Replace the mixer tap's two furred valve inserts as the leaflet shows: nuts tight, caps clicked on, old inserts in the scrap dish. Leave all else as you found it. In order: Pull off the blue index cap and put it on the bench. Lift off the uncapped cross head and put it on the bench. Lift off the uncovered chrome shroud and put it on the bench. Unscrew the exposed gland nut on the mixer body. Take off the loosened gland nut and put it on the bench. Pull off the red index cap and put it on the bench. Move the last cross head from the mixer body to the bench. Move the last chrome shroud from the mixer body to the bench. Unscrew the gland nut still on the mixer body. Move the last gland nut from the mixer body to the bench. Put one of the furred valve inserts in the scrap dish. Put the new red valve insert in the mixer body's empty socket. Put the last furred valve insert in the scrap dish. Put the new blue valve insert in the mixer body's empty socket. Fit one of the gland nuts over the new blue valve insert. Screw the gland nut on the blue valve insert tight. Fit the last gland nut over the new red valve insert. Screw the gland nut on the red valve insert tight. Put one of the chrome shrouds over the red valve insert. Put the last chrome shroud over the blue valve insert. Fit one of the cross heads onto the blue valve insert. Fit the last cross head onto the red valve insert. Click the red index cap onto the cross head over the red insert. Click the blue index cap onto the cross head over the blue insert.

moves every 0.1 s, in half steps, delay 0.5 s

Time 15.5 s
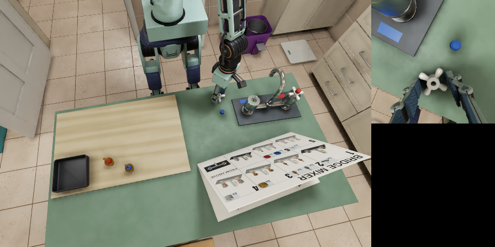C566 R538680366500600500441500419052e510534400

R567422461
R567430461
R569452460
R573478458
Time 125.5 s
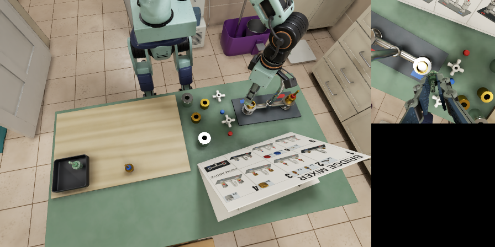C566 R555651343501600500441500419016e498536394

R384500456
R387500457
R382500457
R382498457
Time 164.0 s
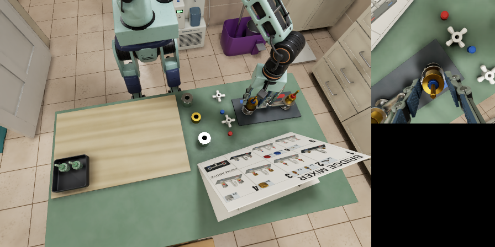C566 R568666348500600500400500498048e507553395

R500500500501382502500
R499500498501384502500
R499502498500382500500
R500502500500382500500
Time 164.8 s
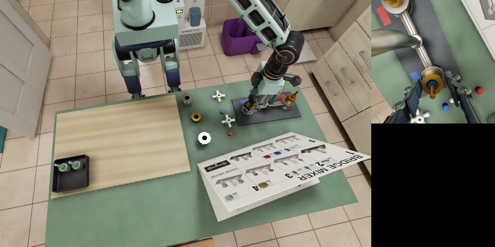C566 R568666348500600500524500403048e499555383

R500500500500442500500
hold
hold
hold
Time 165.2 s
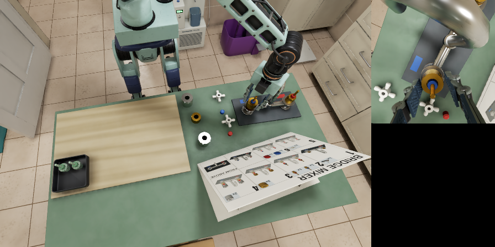C566 R568666348500600500589500454048e495557377

R501500502500500500500
hold
hold
hold
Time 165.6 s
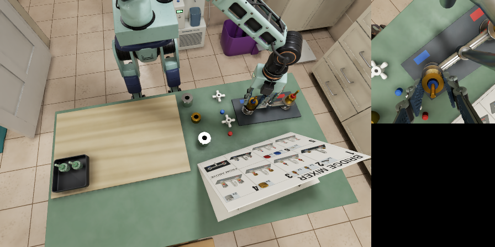C566 R568666348500600500598500478039e494558376

R501502502500534500500
R501502502500568500500
R501502502500590500500
R503502501500602500500
R503502501500606500500
R503502501500610500500
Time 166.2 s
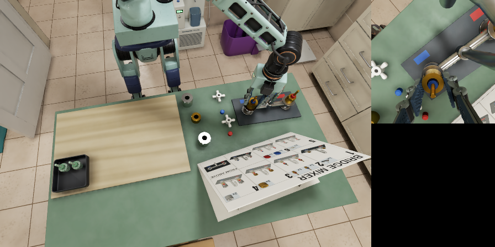C566 R568666348500600500597500475039e494558377

R503502501500612500500
R504502500500610500500
R503500498500608500500
R503500498499610498500
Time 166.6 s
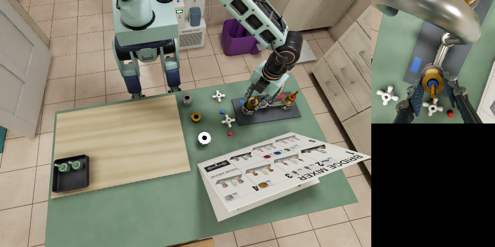C566 R568666348500600500558500419039e498555381

R503500498499610498500
R503500498499608498500
R503500498499608498500
R502500496500610500500
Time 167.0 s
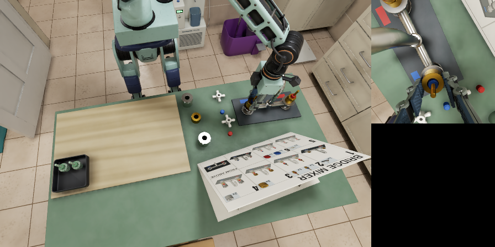C566 R568666348500600500479500402039e502554387

R502500496500610500500
R502500496499610498500
R501500497497608499500
R501500497497606499500
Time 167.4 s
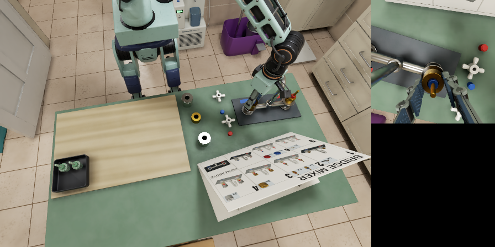C566 R568666349500600500414500449039e506553392

R501500497500598500500
R501500497500582500500
R501500497498556501500
R499500498498536501500
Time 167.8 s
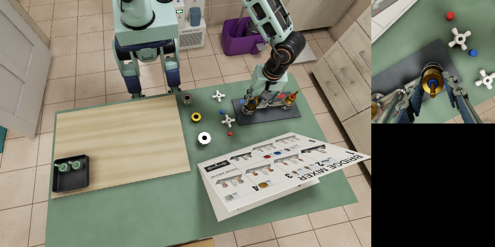C566 R568666348500600501404500529039e510553397

R499500498500528500500
R502500499500526500500
R502500499500526500500
R502500499500526500500
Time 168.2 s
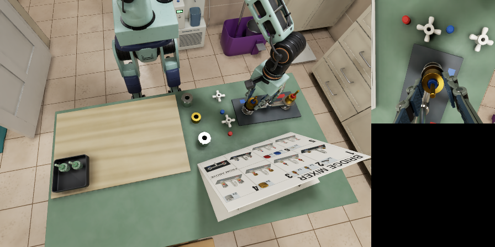C566 R569666348500600500443500582039e513554401

R500500500499526498500
R500500500499526498500
R499500498500526500500
R499500498500528500500
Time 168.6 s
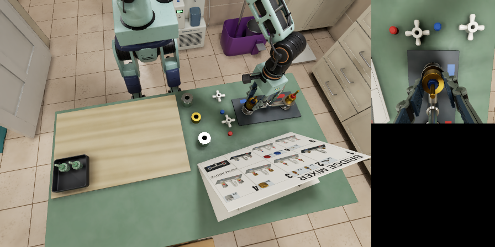C566 R568666348500600500461500592038e514555402

R500500500500500500500
hold
hold
hold
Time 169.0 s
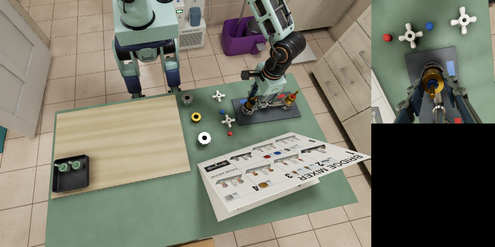C566 R569666348500600500477500597038e514555404

hold
R500500500500498500514
R500500500500498500513
hold
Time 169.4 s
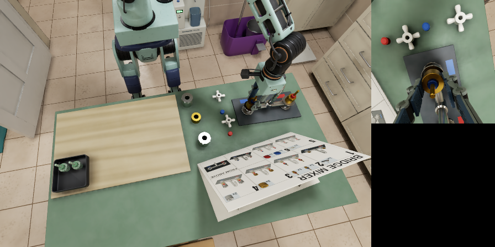C566 R569666348500600500480500598038e514555404

hold
hold
hold
R500474500
R500446500500498500500
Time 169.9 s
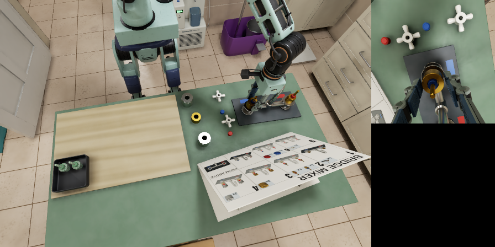C566 R569666348500600500479500598051e514555404

R498418501498490501500
R496410500498476501503
R485434497501452502500
R468468493501430502500
R441502486501412502500
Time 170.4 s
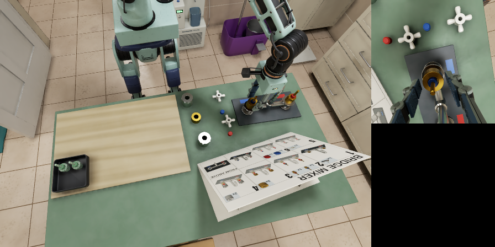C566 R569661348500600500479500598051e513552404

R419522485500398500500
R413536482500392500500
R414544483501390502500
R414548483501390502500
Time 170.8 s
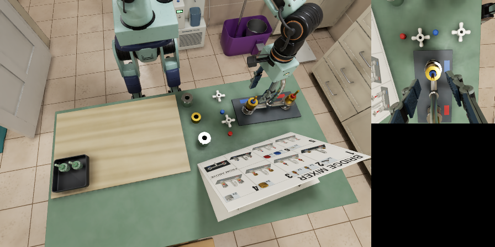C566 R565647347500600499447500585054e506545405

R414548483501388502500
R415546482500388500500
R415546482500390500500
R414546483499390503500
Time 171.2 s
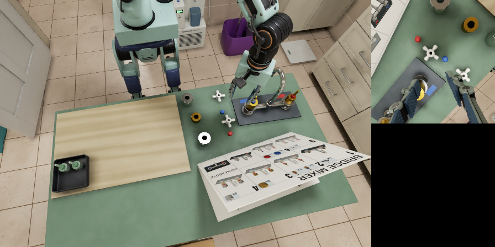C566 R547653344500600500402500522054e495539399

R416544484499394503500
R430538488501408502500
R447530489500430500500
R474516495500462500500
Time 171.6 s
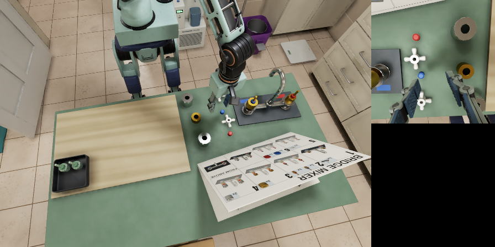C566 R528664340500600500419500441054e483537390

hold
R500500500
hold
R500502500
